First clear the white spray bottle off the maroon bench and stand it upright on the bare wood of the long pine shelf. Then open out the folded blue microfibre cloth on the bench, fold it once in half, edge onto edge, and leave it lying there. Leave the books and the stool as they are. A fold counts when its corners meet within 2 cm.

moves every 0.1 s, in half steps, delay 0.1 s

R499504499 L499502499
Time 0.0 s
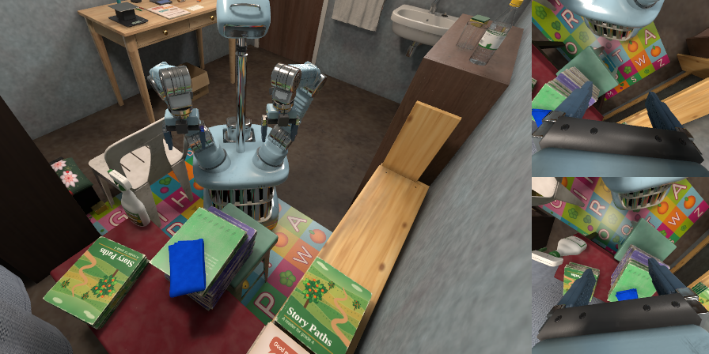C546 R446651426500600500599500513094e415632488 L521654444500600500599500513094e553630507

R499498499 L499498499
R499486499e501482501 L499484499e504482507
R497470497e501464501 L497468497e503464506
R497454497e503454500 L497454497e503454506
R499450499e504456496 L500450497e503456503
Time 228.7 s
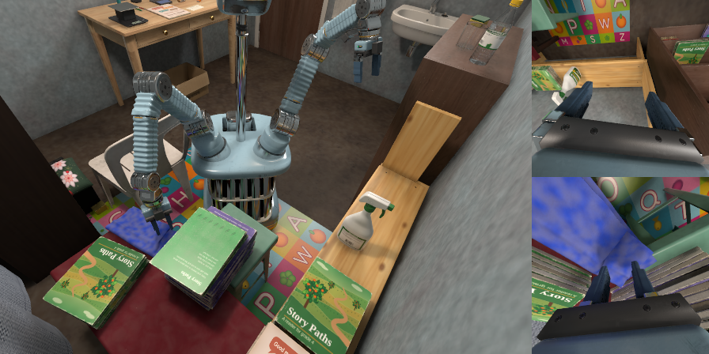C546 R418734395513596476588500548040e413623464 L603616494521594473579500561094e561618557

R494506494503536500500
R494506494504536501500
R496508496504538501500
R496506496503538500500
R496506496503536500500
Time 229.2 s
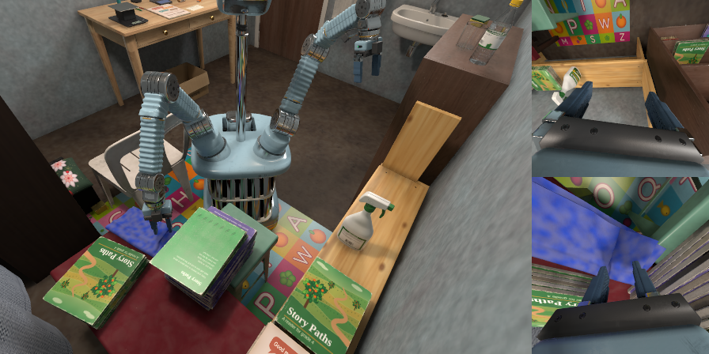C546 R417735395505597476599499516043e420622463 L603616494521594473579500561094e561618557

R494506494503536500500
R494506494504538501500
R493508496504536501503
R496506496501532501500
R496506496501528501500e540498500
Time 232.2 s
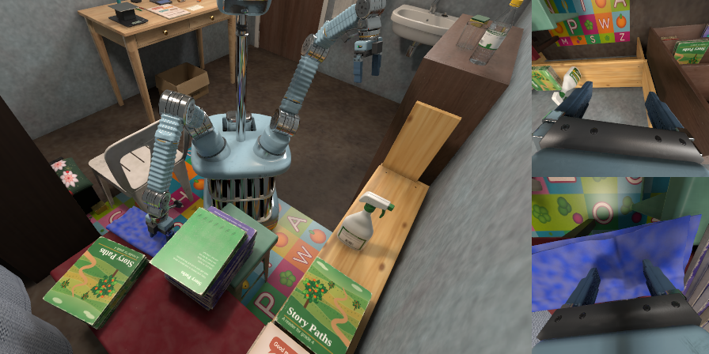C546 R413750394492598484589500454082e434632449 L603616494521594473579500561094e561618557

R504506496501500499504
hold
R500498497
R500484497
R499472501
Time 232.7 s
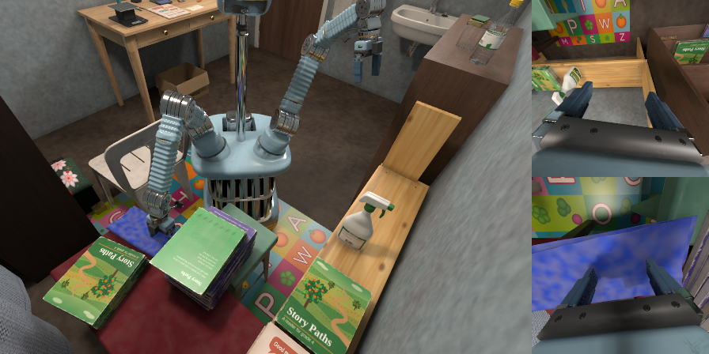C546 R414749393492599485589500454087e435632449 L603616494521594473579500561094e561618557

R497468506
R494462514504498499500
R490454530508496497500
R488446541510494496500
R488444547510492496500
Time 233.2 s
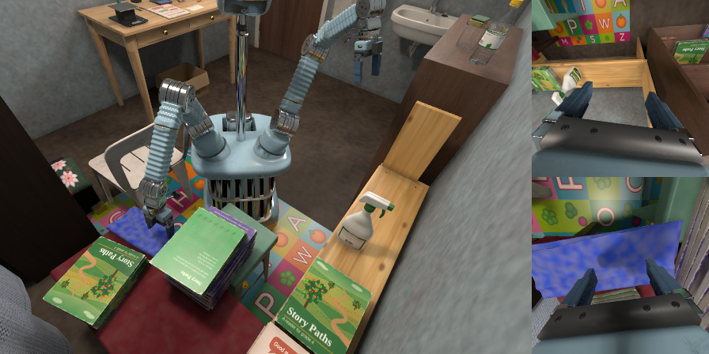C546 R413738398494599488590500456087e434625456 L603616494521594473579500561094e561618557

R488450544510492496500
R489460534508496497500
R492476520506498497500
hold
hold
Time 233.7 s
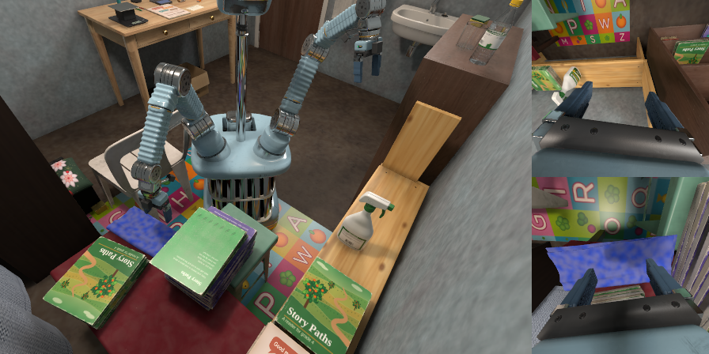C546 R411726407498600493592499460087e429618468 L603616494521594473579500561094e561618557

hold
R499504499
R499500501
R499484513e503484531
R499462524499498501503
R500440537
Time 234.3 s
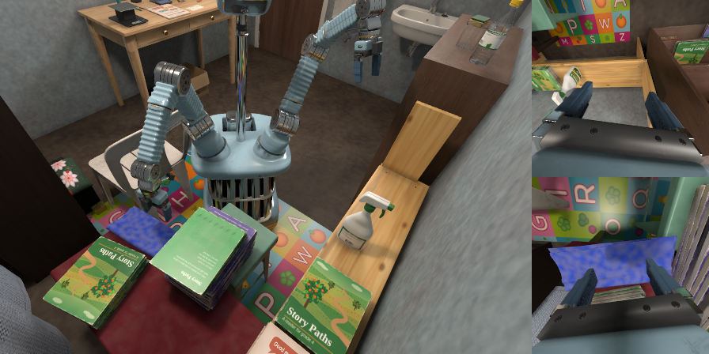C546 R411725408498600494592500460087e429617470 L603616494521594473579500561094e561618557

R500430545499498501500
R500434542500498500500
R500444537500498500500e389498593
R502450535503498500503e332532585
R499444538500498500500e314562575
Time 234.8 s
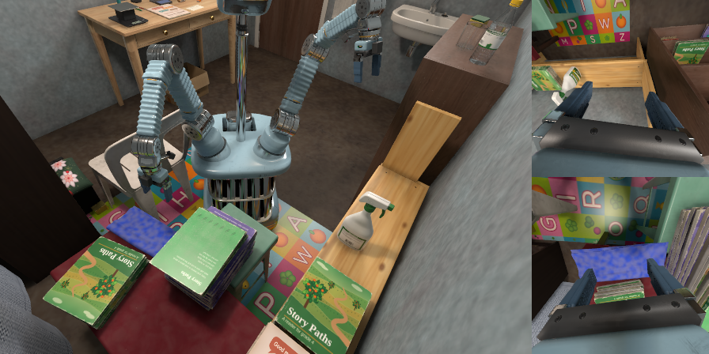C546 R412707419497600491592499462090e415611492 L603616494521594473579500561094e561618557

R496438538499498501500e355566562
R493440533e414548550
R497458525499500501500
R499480513
R497494503
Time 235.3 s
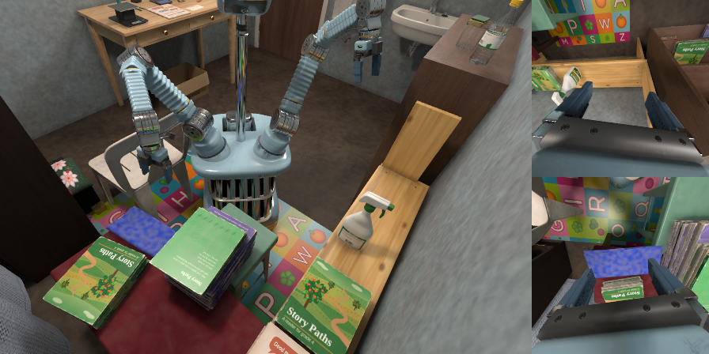C546 R412693429497599490593499463093e384623507 L603616494521594473579500561094e562618557

hold
hold
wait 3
R501504496
hold
hold
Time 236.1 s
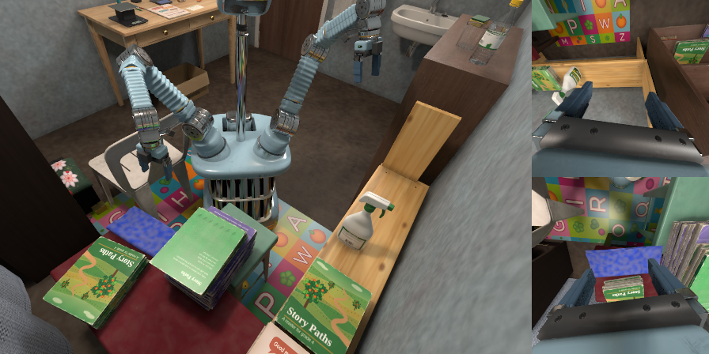C546 R412691429496599490593500463093e384624507 L603616494521594473579500561094e561618557

hold
hold
hold
hold
hold
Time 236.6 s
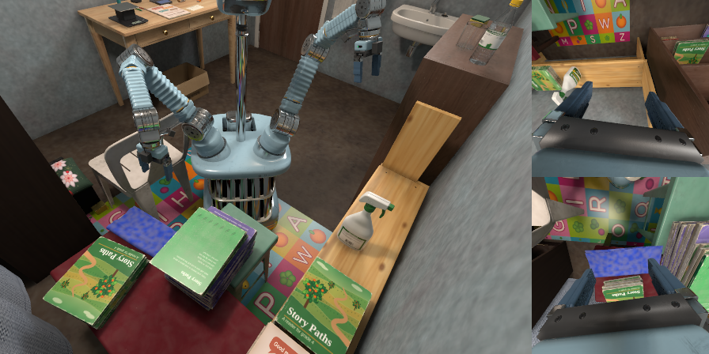C546 R412691429496599490593500463093e384624507 L603616494521594473579500561094e561618557

hold
hold
hold
hold
hold
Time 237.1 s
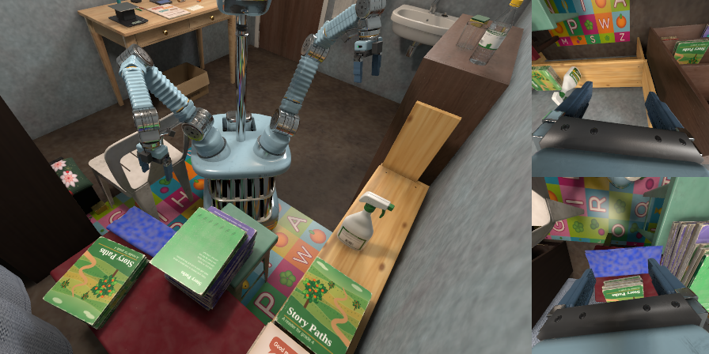C546 R412691429496599490593500463093e384624507 L603616494521594473579500561094e561618557

done
